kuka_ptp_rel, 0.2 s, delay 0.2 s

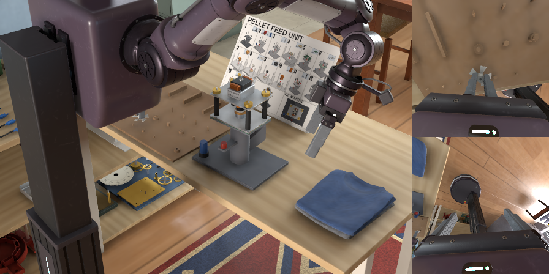R joints -1 135 -16 114 -77 52 152, 271 -438 1209, -36 17 -92, -73 -67 16, 110. L joints 67 63 -115 78 -43 -2 96, 402 436 815, 0 0 -100, -19 -98 0, 16. Torso joints 874. Base. Camera -554 -1133 1914, 52 66 -55, 78 -63 -1

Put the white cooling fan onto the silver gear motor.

R: PTP_REL {A1 0.08, A2 0.04, A3 0.01, A4 0.06, A5 -0.04, A6 0.04, A7 0.02}
L: PTP_REL {A1 3.92, A2 -1.95, A3 1.42, A4 2.75, A5 -5.32, A6 -0.59, A7 -3.34}
L: GRIP(7.0)
